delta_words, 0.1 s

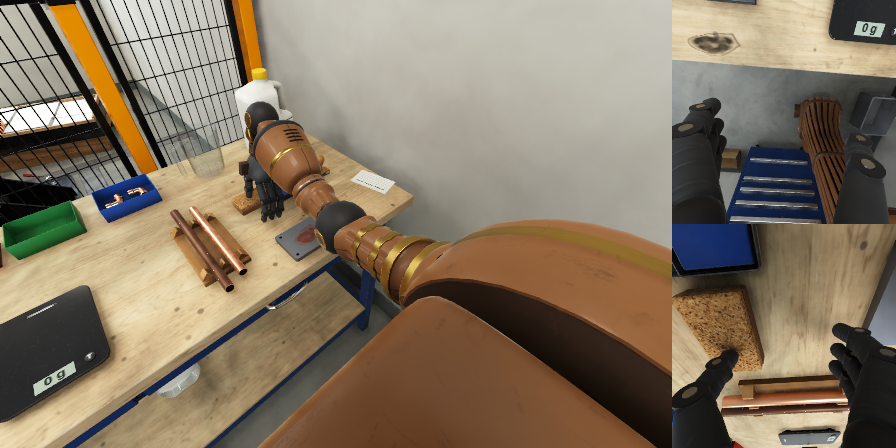R -211 528 620, -17 97 -15, 66 0 -75, 102, tips 0 -61 145, 23 59 147, 0 59 147, -23 59 147. L -532 359 -39, 0 100 0, 75 0 66, 126, tips 0 76 145, 23 -74 147, 0 -74 147, -23 -74 147. Camera 575, 0 70 71, 100 0 0

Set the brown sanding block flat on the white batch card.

R left 1 away 2 tipaway 0 open 18t500487500i500509501m500509501r500509501 L away 1
